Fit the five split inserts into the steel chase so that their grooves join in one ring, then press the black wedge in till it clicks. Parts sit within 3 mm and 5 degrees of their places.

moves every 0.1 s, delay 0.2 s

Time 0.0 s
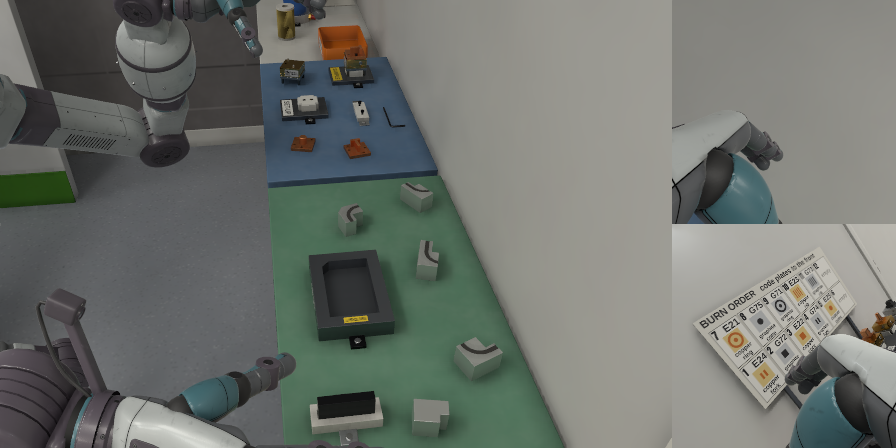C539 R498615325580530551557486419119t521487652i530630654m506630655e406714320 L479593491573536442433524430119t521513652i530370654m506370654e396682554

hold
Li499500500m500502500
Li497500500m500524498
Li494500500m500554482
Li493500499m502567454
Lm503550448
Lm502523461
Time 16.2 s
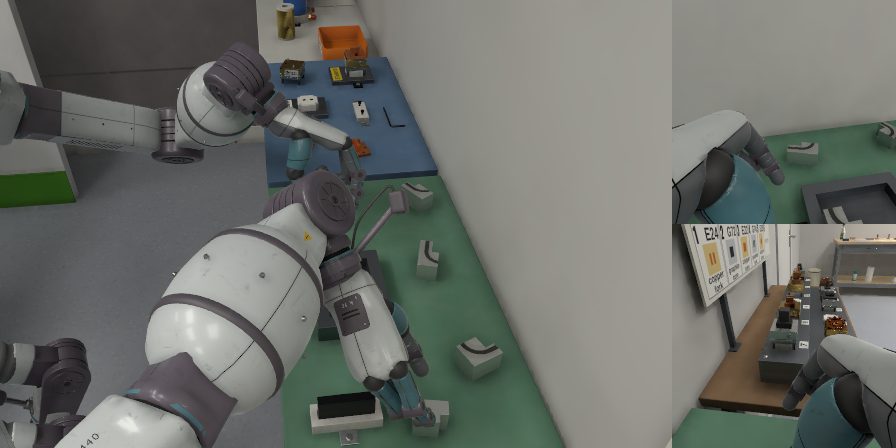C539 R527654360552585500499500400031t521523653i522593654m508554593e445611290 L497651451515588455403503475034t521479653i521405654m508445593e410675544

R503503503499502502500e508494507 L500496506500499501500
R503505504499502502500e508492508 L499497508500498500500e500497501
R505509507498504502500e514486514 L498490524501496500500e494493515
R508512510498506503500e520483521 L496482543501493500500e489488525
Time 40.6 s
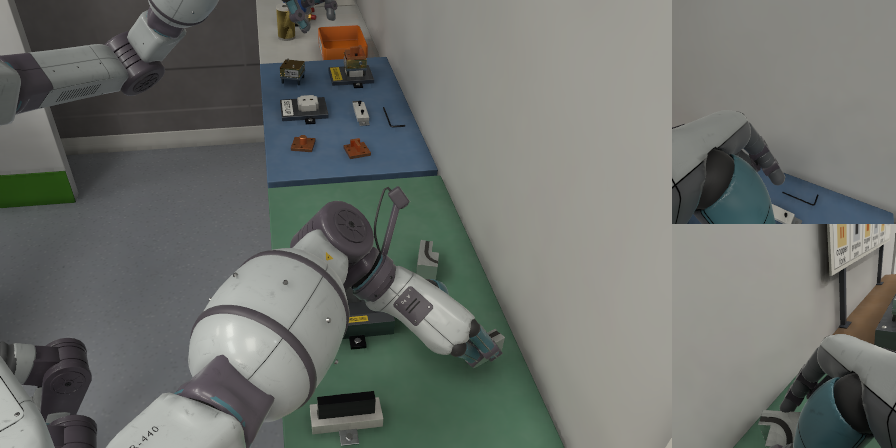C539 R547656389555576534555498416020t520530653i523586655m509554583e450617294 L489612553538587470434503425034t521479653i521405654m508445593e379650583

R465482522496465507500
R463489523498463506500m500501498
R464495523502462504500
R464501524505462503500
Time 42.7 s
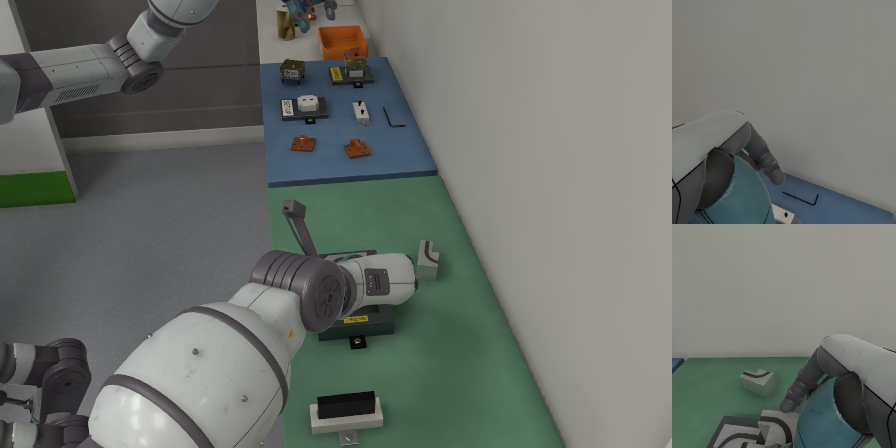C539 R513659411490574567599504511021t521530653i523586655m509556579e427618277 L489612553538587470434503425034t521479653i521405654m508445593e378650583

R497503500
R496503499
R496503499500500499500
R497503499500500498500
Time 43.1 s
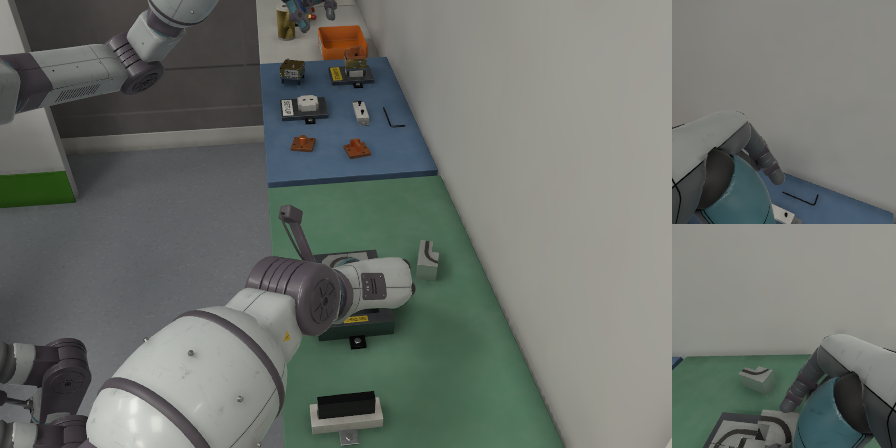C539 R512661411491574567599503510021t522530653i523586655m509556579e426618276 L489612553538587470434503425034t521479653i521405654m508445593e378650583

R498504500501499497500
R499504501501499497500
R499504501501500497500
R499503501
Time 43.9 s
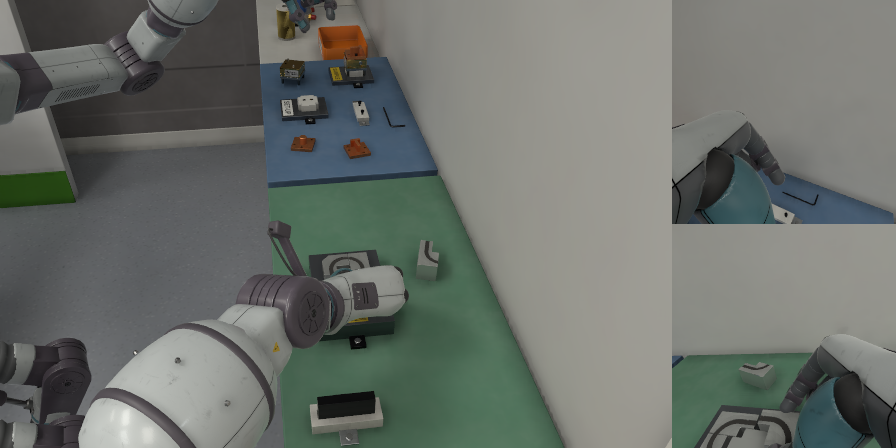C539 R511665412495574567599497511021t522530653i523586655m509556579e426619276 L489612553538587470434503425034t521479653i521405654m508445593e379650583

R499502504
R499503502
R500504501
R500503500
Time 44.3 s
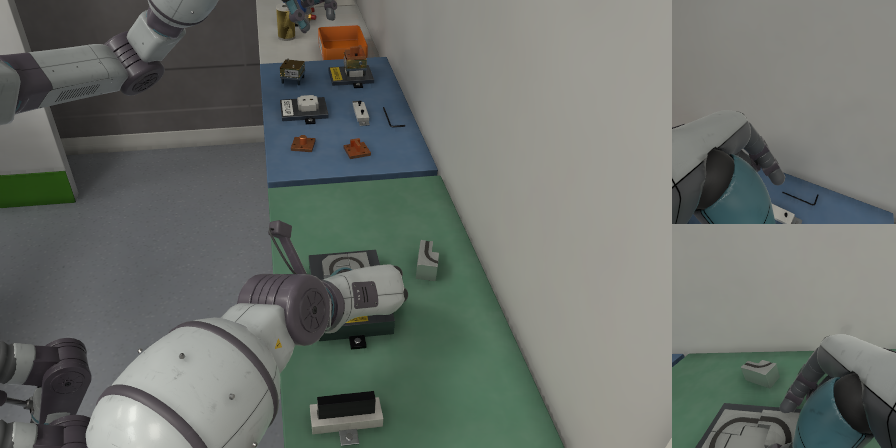C539 R511666414495574567599497511021t522530653i523586655m509556579e427619277 L489612553538587470434503425034t521479653i521405654m508445593e379650583

hold
hold
Rt502510498i501490498
Rt499500500i500499500
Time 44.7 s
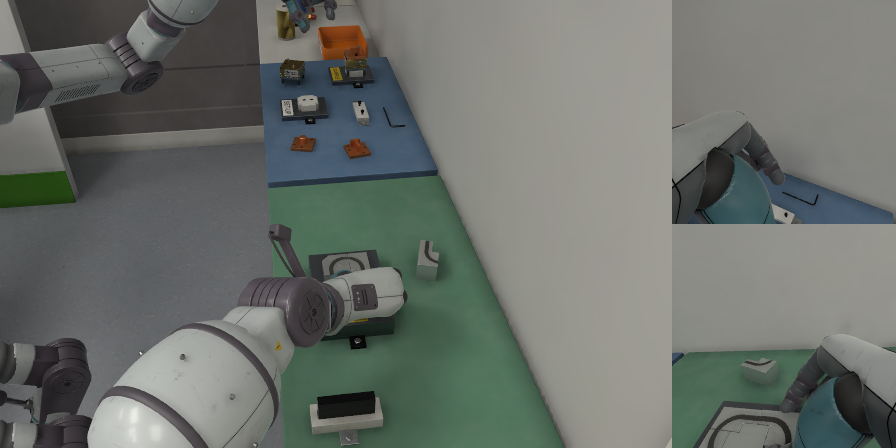C539 R511667414495574567599497511022t522528653i523586655m509556579e427619277 L489612553538587470434503425034t521479653i521405654m508445593e378650583

R500499501t500499500i500501500
hold
R500499500t501500500i500501500
R500497500t501499500
R500489500t501495500i500505500m500500501
R503480503500501500500t500498500i499502500m500499504
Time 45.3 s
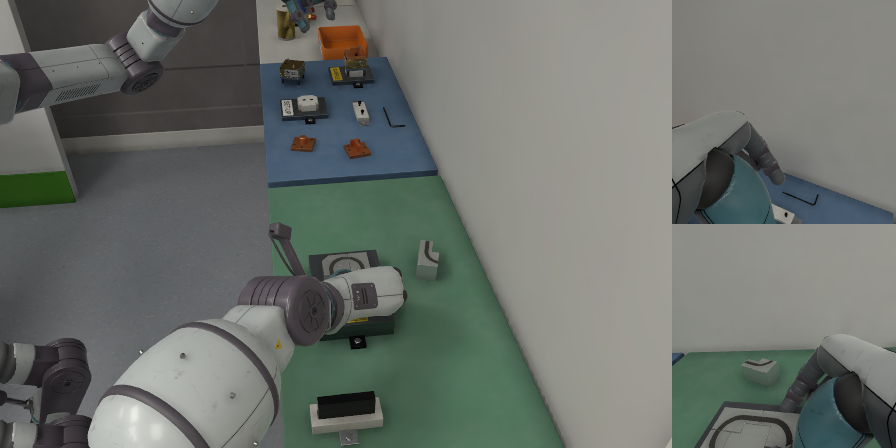C539 R511666414495574567599497511025t522527653i523588655m509556579e427619277 L489612553538587470434503425034t521479653i521405654m508445593e378650583

R514475512499505500500t500496500i499505500m500499506
R526476523499509500500t499498500m500498509e533493519
R536484532499512500500m500499508e544491528
R541492536499513500500m500500507e550493537
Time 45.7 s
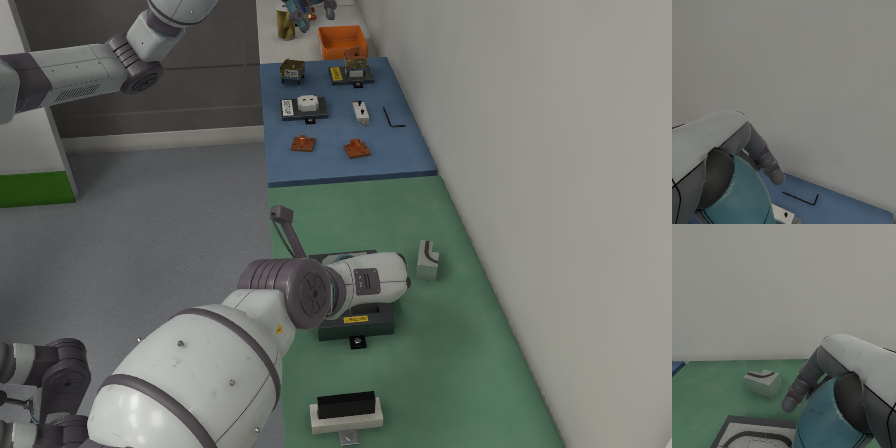C539 R514658417498574567600497506029t522524653i522591655m509555584e434618281 L489612553538587470434503425034t521479653i521405654m508445593e378650583

R541504536499514500500e548498538
R538511534500513499500e544501540
R528514526500510499500m500500501
R518514517500507499500
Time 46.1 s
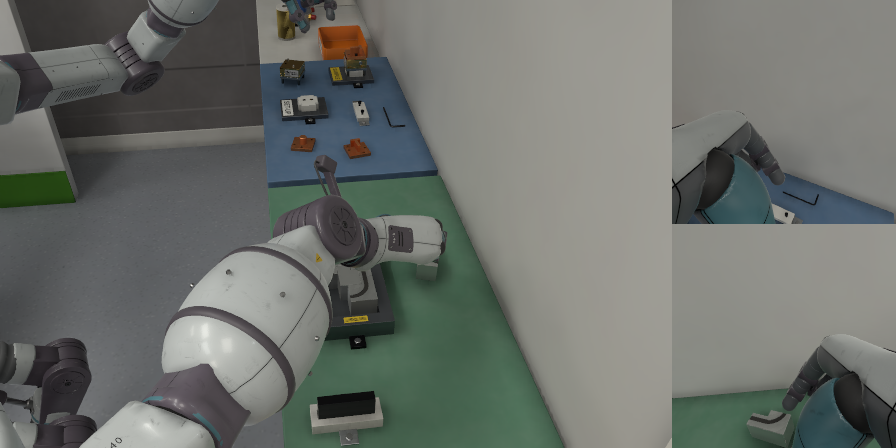C539 R533657434511574566599498486031t521522653i522593655m509555592e453616296 L489612553538587470434503425034t521479653i521405654m508445593e378650583

R509508508m500500501
R503503502500502499500
hold
hold
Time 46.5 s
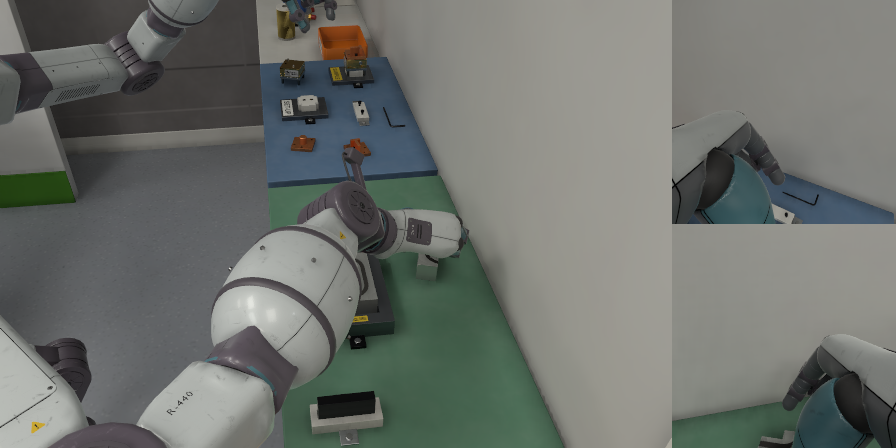C539 R539661438515574565598498480031t521522653i522593655m509554592e458618302 L489612553538587470434503425034t521479653i521405654m508445593e379650583

R500508501
R500516501
R500520500
R500519500
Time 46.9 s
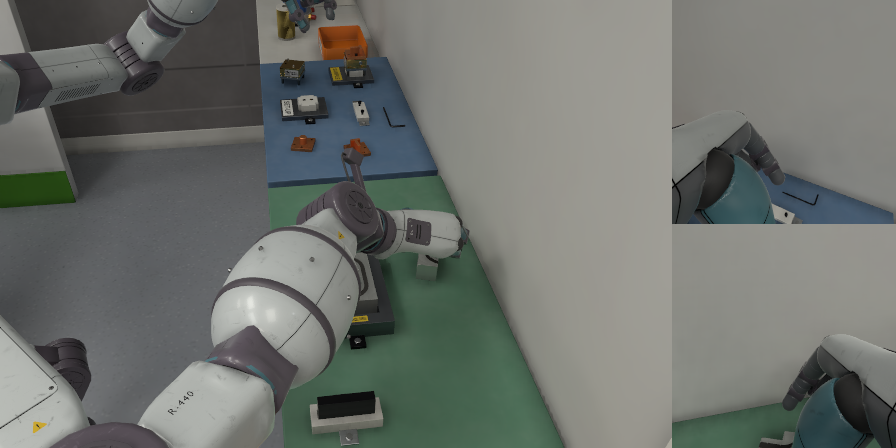C539 R539664438516574565598497480031t521522653i522593655m509555593e459619303 L489612553538587470434503425034t521479653i521405654m508445593e378650583

R500512500
hold
hold
hold
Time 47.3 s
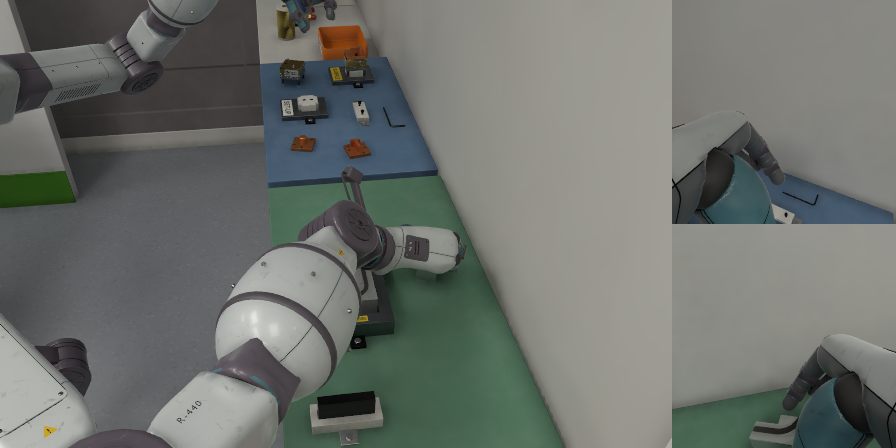C539 R539669438516574565598497480031t521522653i522593655m509555593e459621303 L489612553538587470434503425034t521479653i521405654m508445593e378650583

R501501499t500502500i500497500
R501502499t500505500i501493500
Rt500508500i501490500
Rt500511500i501489500
Rt500511500i501494500
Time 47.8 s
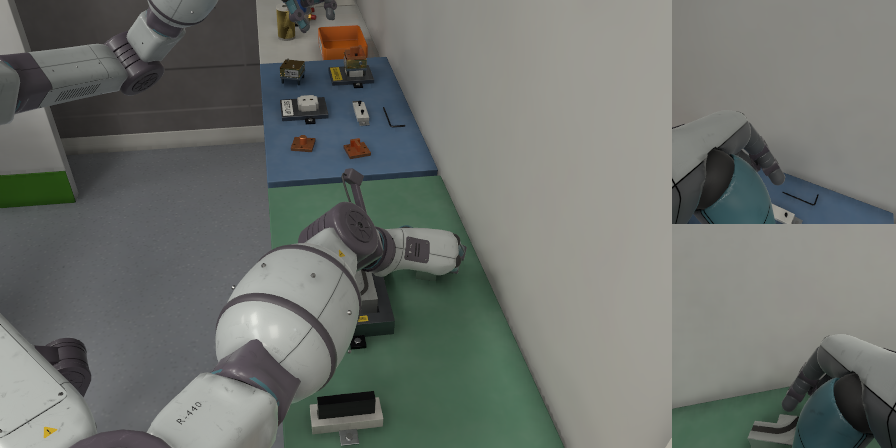C539 R539670438516574565598497480027t521525653i522589655m509555593e459621303 L489612553538587470434503425034t521479653i521405654m508445593e378650583

Rt500509500i501494500
Rt500504499i501492498m500500499
Rt501511496i502484495m500499496
Rt502517494i503477492
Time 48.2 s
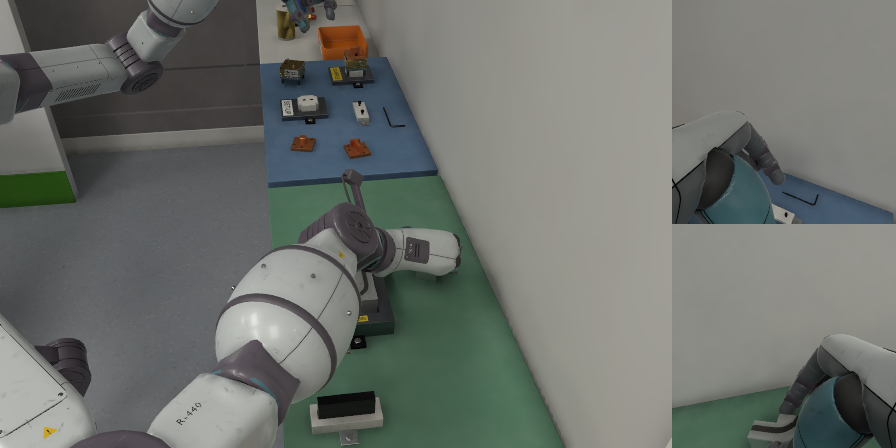C539 R539670438516574565598497480016t521533654i523583656m509555593e459621303 L489612553538587470434503425034t521479653i521405654m508445593e378650583

R500499500t502519495i503480494m500500496
R499490500t502521495i503479494m500500496e500493500
R499479500500499499500m500500496
R498468499m500500496
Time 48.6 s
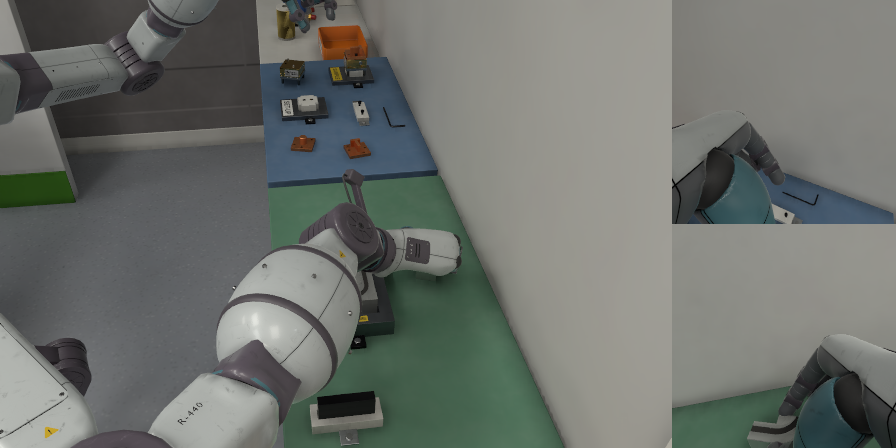C539 R539669438516574565598497480015t520532653i523580655m509554588e459620303 L489612553538587470434503425034t521479653i521405654m508445593e378650583

R493465495500499500500
R481467488499496499500m500500496
R469473480499492499500
R461481475500491499500t504521495m500500496e465494467
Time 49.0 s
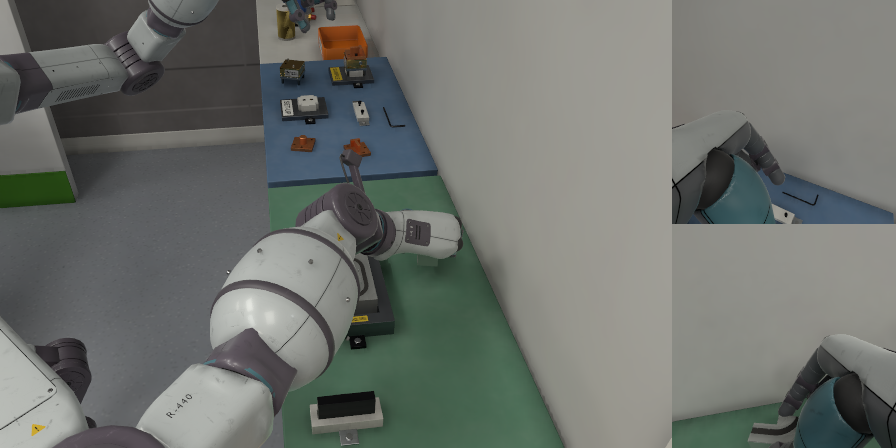C539 R535656436515574565598496483015t520532653i523580655m509554583e456617299 L489612553538587470434503425034t521479653i521405654m508445593e378650583

R458486473500490498500e460497466
R457494472500489498500e456502466
R457501472500489499500t505521494m500502499
R458509473501490499500
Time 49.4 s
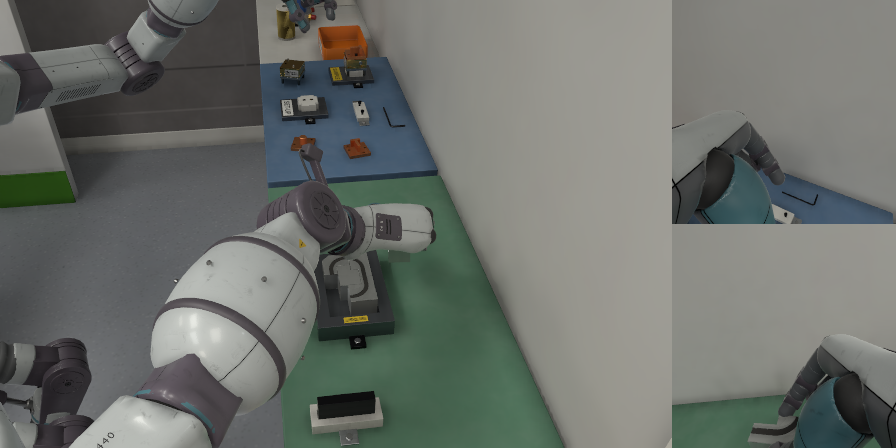C539 R520650426509575566600493494015t520532653i523580655m509554580e439616285 L489612553538587470434503425034t521479653i521405654m508445593e378650583

R461512476501490499500
R470513481501492500500
R480511487501495500500
R490507494500497500500
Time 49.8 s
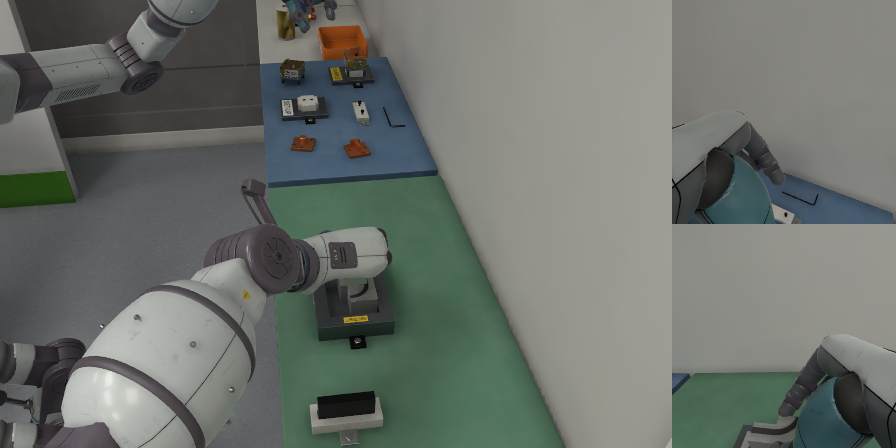C539 R502655415501574567599490509016t521532653i523580655m509556579e422618274 L489612553538587470434503425034t521479653i521405654m508445593e378650583

hold
hold
R500499499
R500499499501500501500
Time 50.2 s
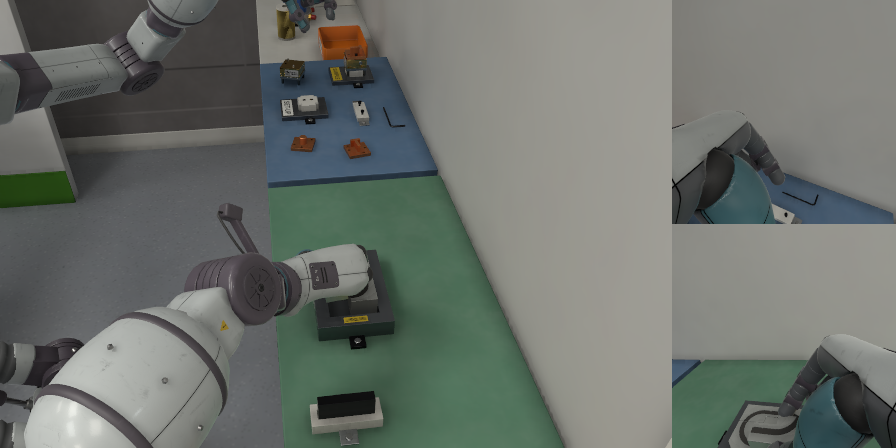C539 R500657413500574567599490512016t521532653i523580655m509556579e419618272 L489612553538587470434503425034t521479653i521405654m508445593e378650583

R501501499503500502500
R502503499504500502500
R502504499
R501504499
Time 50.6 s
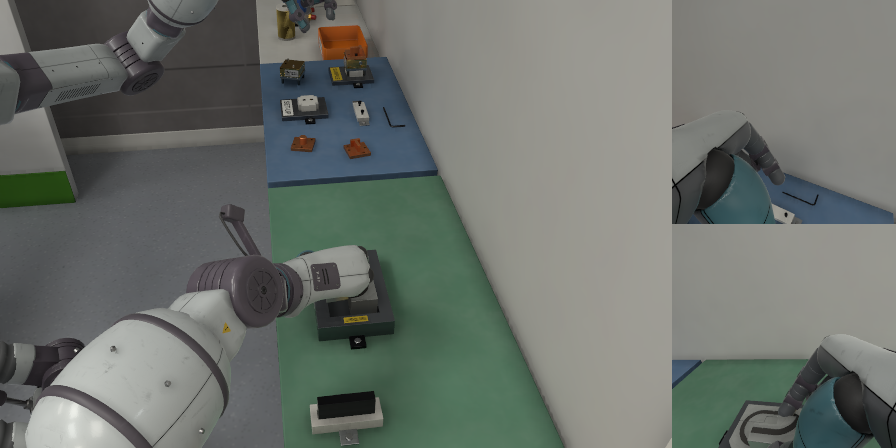C539 R500657413498572569599492511016t521532653i523580655m509556579e418618272 L489612553538587470434503425034t521479653i521405654m508445593e378650583

R500504500
R501504500
R502503500
R503503500
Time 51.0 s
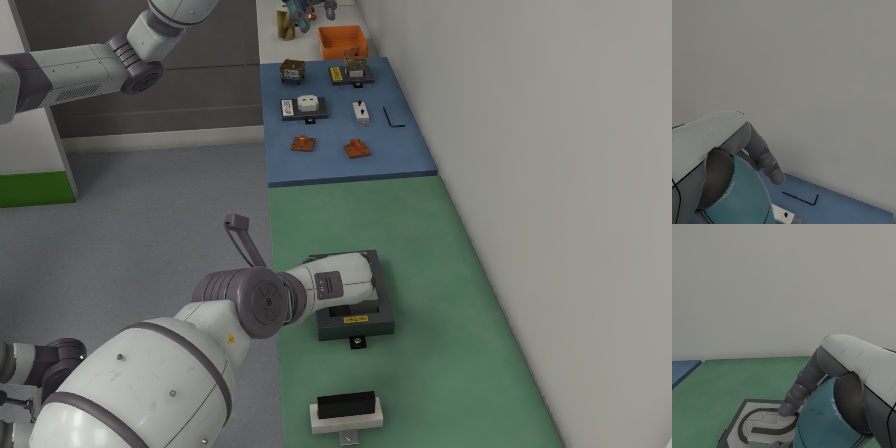C539 R500660413498571570599492511016t521532653i523580655m509556579e418619272 L489612553538587470434503425034t521479653i521405654m508445593e378650583

R503503500500500501500
R503503500500500502500
R502503501500500504500
R502504501499500505500
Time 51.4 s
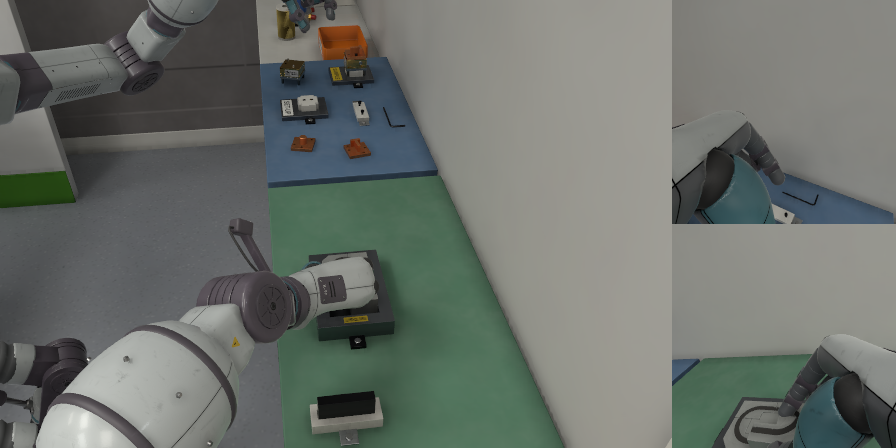C539 R502662413497571570599493511016t522532653i523579655m509556579e419619273 L489612553538587470434503425034t521479653i521405654m508445593e378650583

R501503502
R500502502500500501500
R499501502
hold
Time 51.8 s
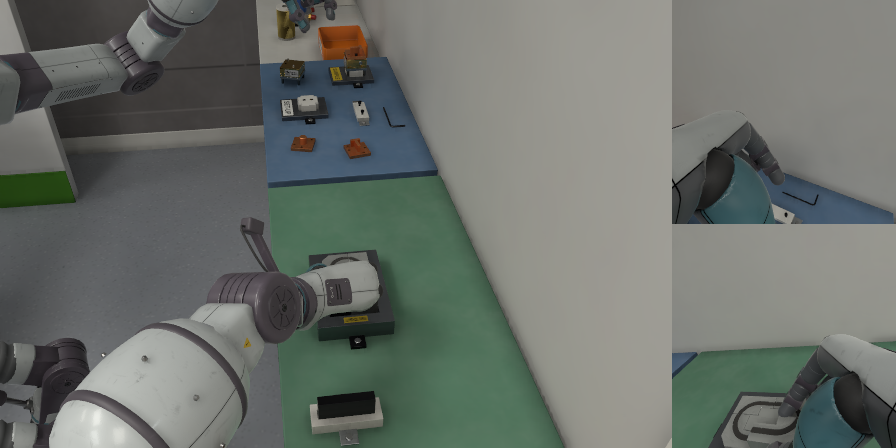C539 R502663414493572569599498511016t521531653i523579655m509556579e421619274 L489612553538587470434503425034t521479653i521405654m508445593e378650583

hold
hold
Rt502511498i501490498
Rt501500500i500499500
R500498500t500499500i500501500
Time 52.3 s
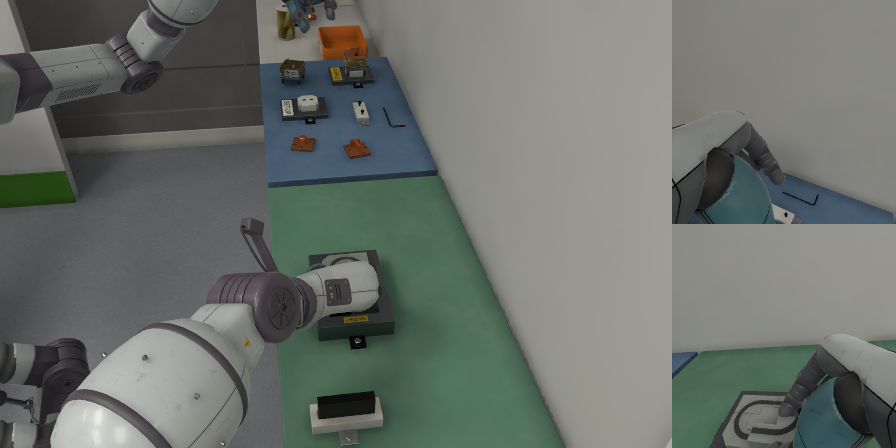C539 R502664414493572570599498511016t521531653i523580655m509556579e422619274 L489612553538587470434503425034t521479653i521405654m508445593e378650583

hold
R500499500t500499500i500503500m500499502
R500498500t500495500i499507500m500501505
R500495500t500493500i499509500m500498509
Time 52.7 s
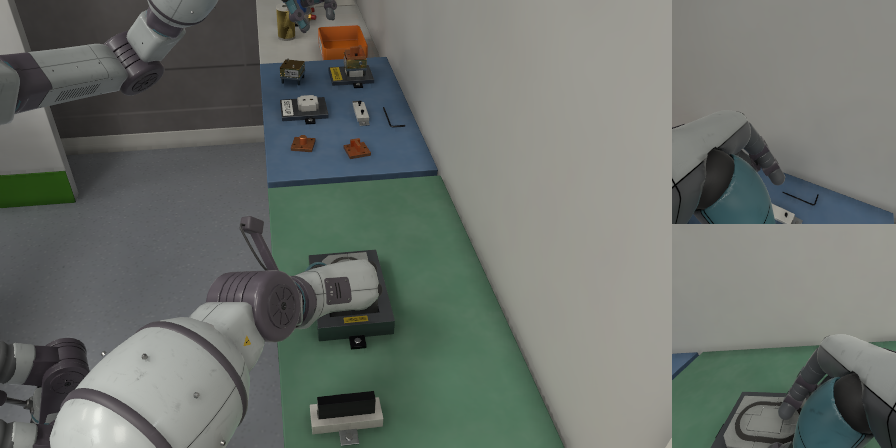C539 R502663414493572570599498511018t521530653i523581655m509556580e422619274 L489612553538587470434503425034t521479653i521405654m508445593e378650583

R500492500t500495500m500498510
R500494500t500499500i499504500m499498508
Rm499500505
hold
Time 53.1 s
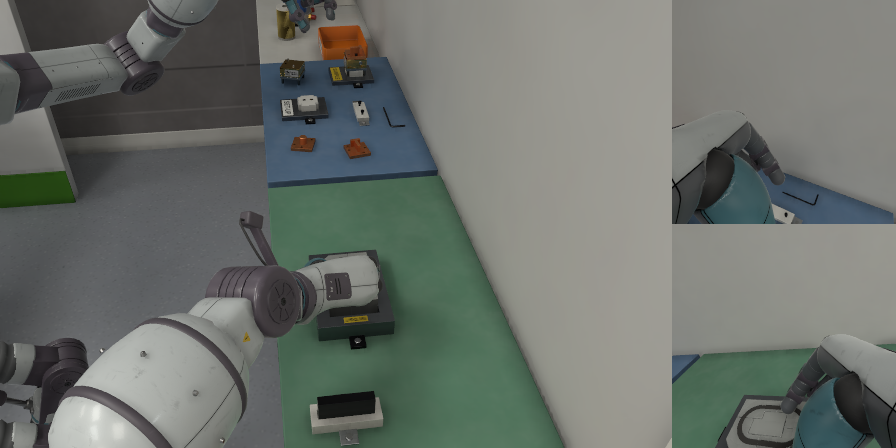C539 R502661414493572570599498511026t521525653i522589655m509554590e421618274 L489612553538587470434503425034t521479653i521405654m508445593e378650583

hold
R500495493497500500500t500497500i500503500
R500490485493500499500t500494500i499506500
R501485473487500498500t500491500i499509500m500500501
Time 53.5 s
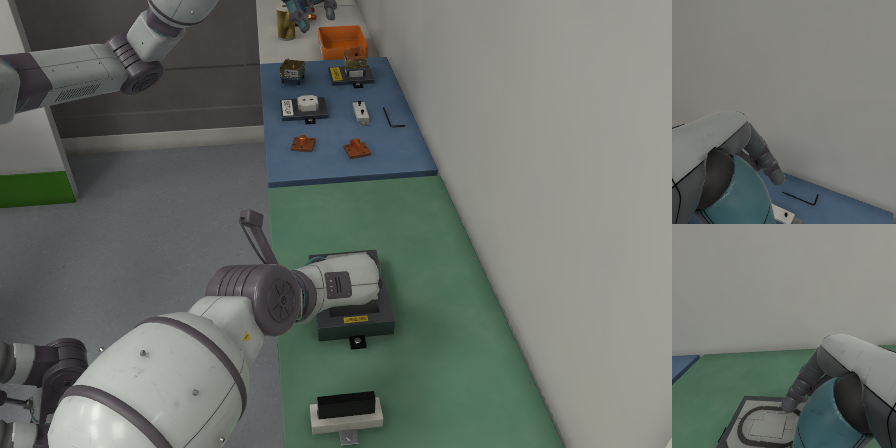C539 R502659412494574567599498511028t521525653i522592655m508554592e421618273 L489612553538587470434503425034t521479653i521405654m508445593e378650583

R501483463482499498500t500489500i499511499
R502484456479499497500t500488500i500511499
R502488452476499497500t500488500i500511500
R502495450475499497500t500488500i500511500e492502496
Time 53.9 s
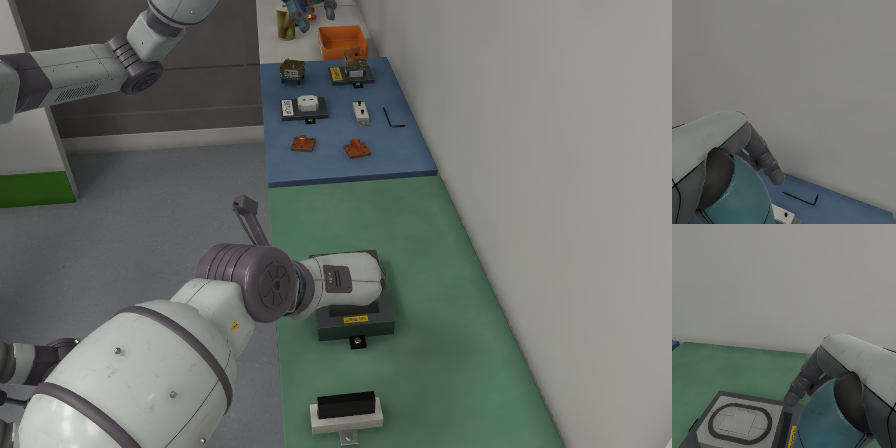C539 R503654398496587550599497512044t521514653i521603654m508554593e415617271 L489612553538587470434503425034t521479653i521405654m508445593e378650583

R502501450475500498500e492503496
R502507453476500498500e493502496
R502510458478500498500e494500497
R501512468483499498500e495500497
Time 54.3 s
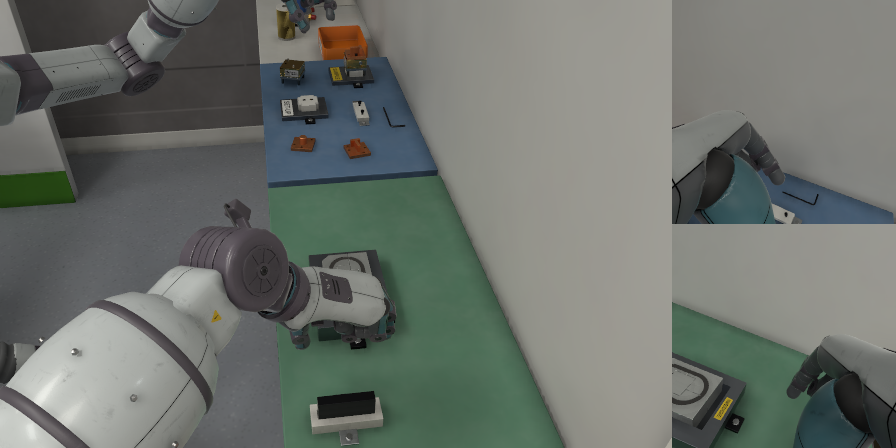C539 R504655374501599514599497513061t521502653i521613654m508554593e411618269 L489612553538587470434503425034t521479653i521405654m508445593e379650583

R501511479489500499500e497500499
R501506490494500500500e501500500
Re502501501
hold
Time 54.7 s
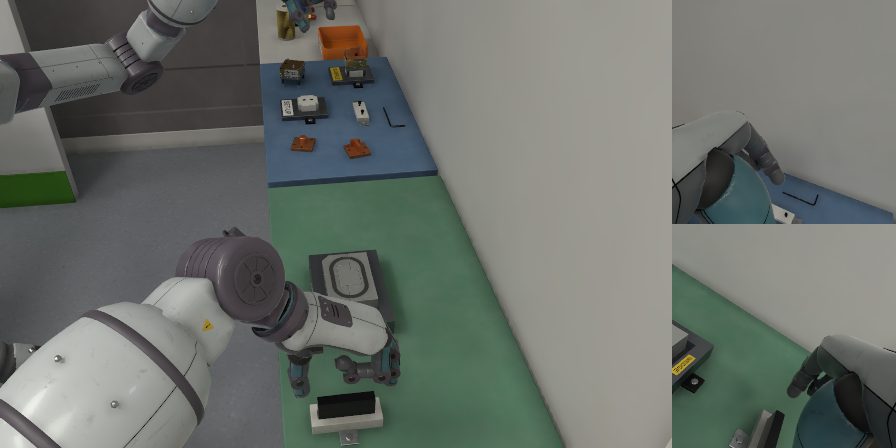C539 R504659365502600501599498514062t521502653i521613654m508554593e409618268 L489612553538587470434503425034t521479653i521405654m508445593e378650583

hold
R499507501
R499514502499500499500
R500518501
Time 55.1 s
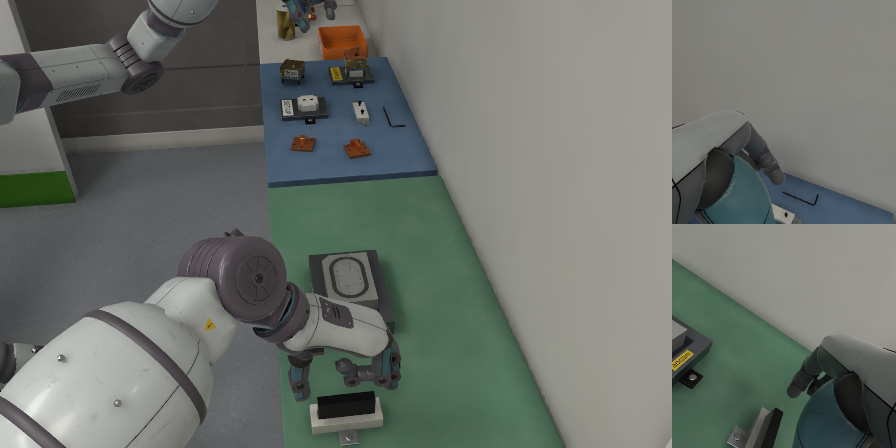C539 R504660365502600500599498514062t521502653i521614654m508554593e409618268 L489612553538587470434503425034t521479653i521405654m508445593e379650583

R500517501
R500511500
hold
hold
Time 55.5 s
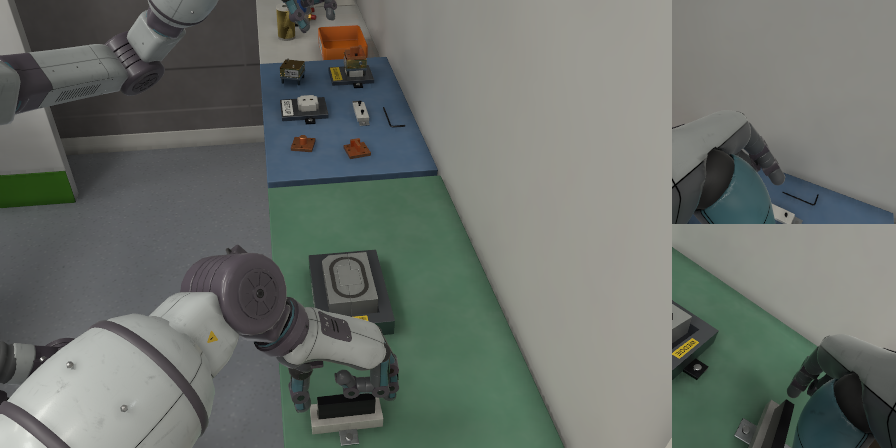C539 R504666366503600499599497514062t521502653i521614654m508554593e409618268 L489612553538587470434503425034t521479653i521405654m508445593e379650583

hold
R500501500t500504500i500495500
R500502499500501501500t500508500i500492500
Rt500511500i500489500
Rt500511500i500489500
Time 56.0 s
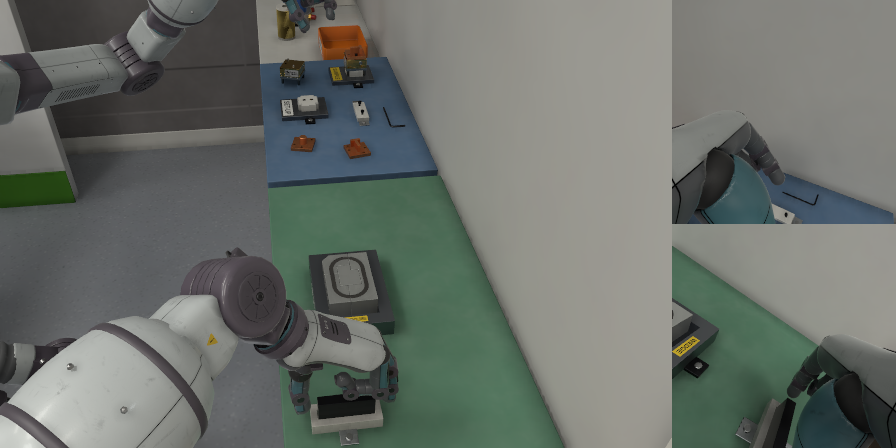C539 R504666366503600500599497514059t521503653i521611654m508554593e409618268 L489612553538587470434503425034t521479653i521405654m508445593e379650583

Rt500504500i500494500
Rt500499500i500499500
Rt501509500i502489500m500500498
Rt501521498i503478498m500499496
Rt502529496i504470496
R500498500m501500496
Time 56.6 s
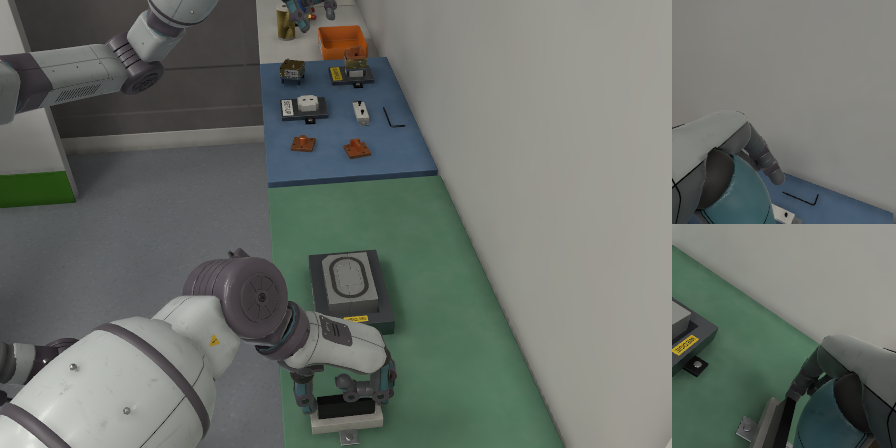C539 R504667365502600499599498513046t521512653i521603654m508554592e409618268 L489612553538587470434503425034t521479653i521405654m508445593e379650583

R500489500t502530496i504469496m501500496
R500477501i503469495m500500496
R500468507501499499500m500500496
R501464515
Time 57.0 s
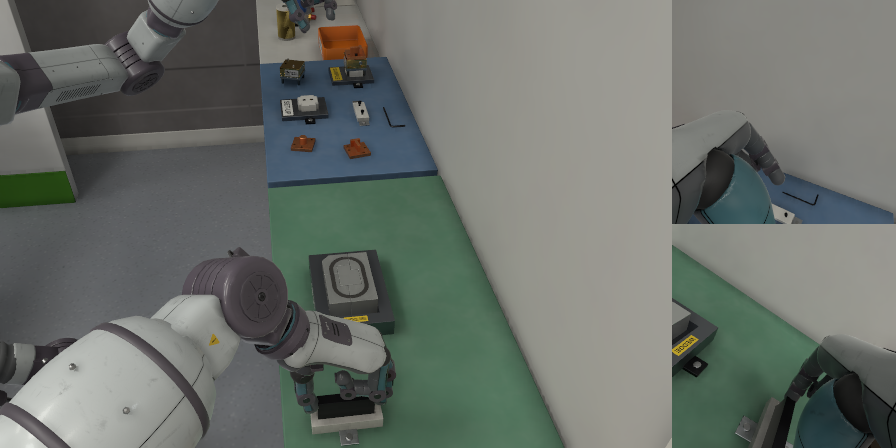C539 R504662365502600500599498513044t522513653i522602655m509554586e409618269 L489612553538587470434503425034t521479653i521405654m508445593e379650583

R502469531500500498500m500500496
R504477545500500498500
R504488554500500497500m500500497
R504495555500500497500m500501498e549491527 Le499500500
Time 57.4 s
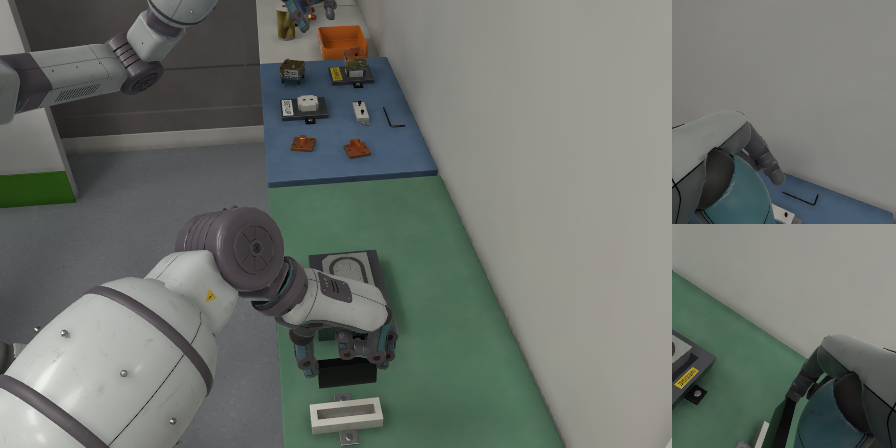C539 R505650377505600501599495514044t522513653i520602654m509554582e421616273 L489612553538587470434503425034t521479653i521405654m508445593e379650583

R503504554500500497500e547492529
R503509550501500496500e542493529
R502514540t501530496m500501499
R501512527500499498500
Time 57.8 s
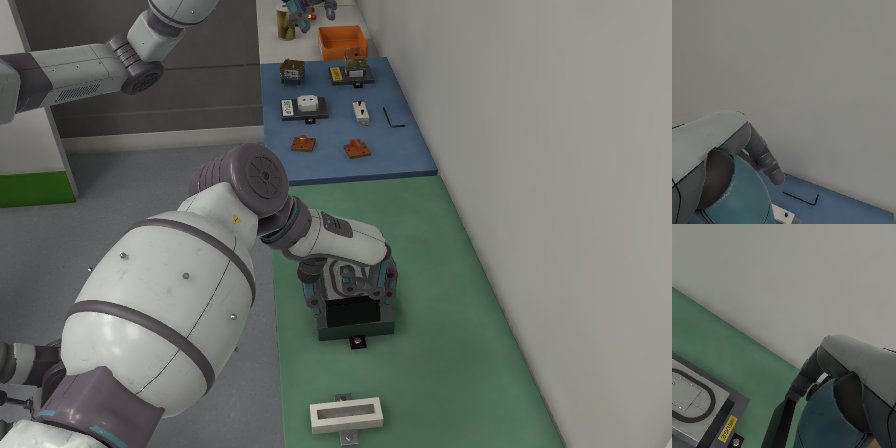C539 R507651400509600501599491513045t522513653i520602654m509555580e441613286 L489612553538588470434503425034t521479653i521405654m508445593e378650583

R500507513
hold
hold
R499499499501500500500
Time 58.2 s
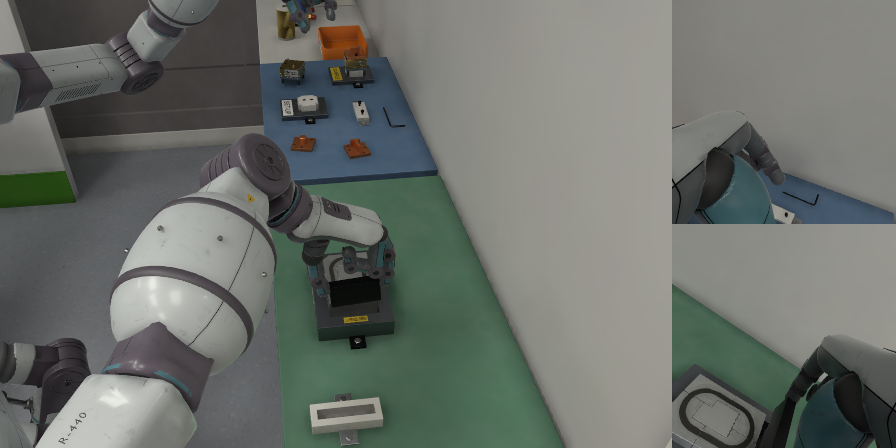C539 R507655407511599501598489514045t522513653i520602654m509555579e447613291 L489612553538588470434503425034t521479653i521405654m508445593e378650583

R500499500
hold
R500501500
R500503500501500500500
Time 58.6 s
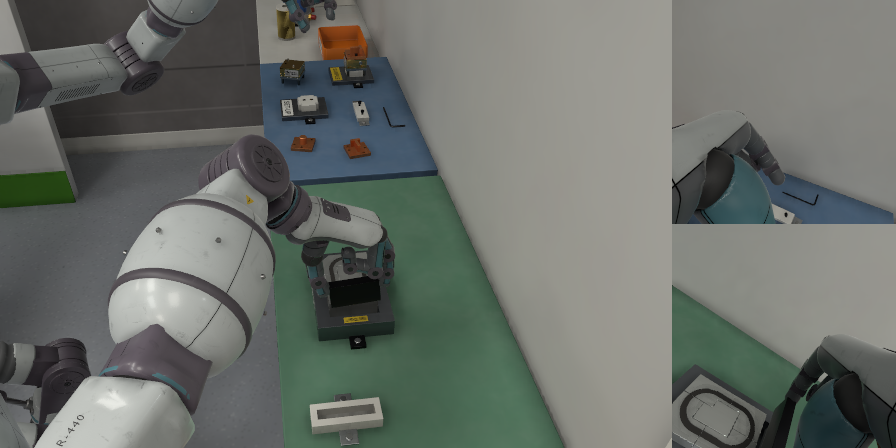C539 R507655407511599502598489514045t521513653i520602654m509555579e446613290 L489612553538587470434503425034t521479653i521405654m508445593e378650583

R500505500
R500505500
R500505500
R500504500
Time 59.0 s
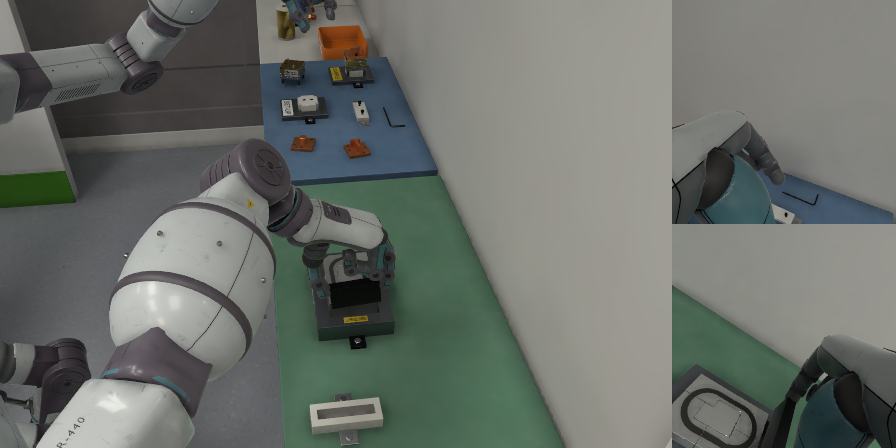C539 R507656407511599503598489514045t521513653i520602654m509555579e446614290 L489612553538587470434503425034t521479653i521405654m508445593e378650583

R500504500
R499504500
R498504500
R497503500500500501500
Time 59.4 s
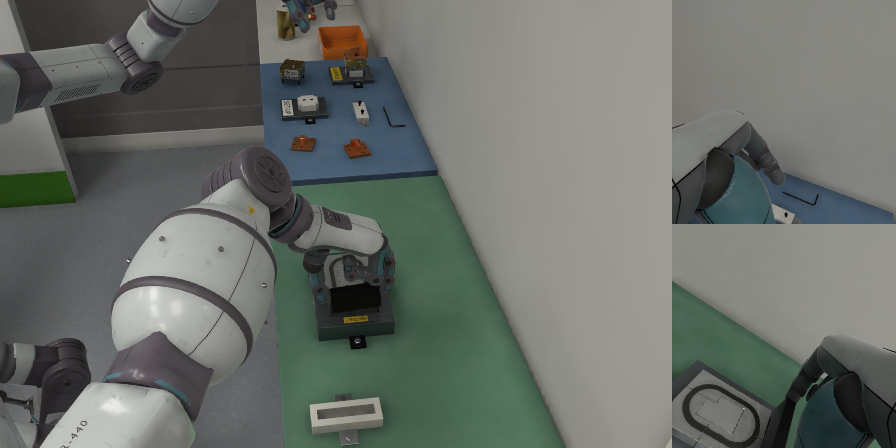C539 R507659407511599503598489514045t521513653i520602654m509555579e446615290 L489612553538587470434503425034t521479653i521405654m508445593e378650583

R499503500500500502500
R500503500500500504500
R502503500500500505500
R503503501499500505500
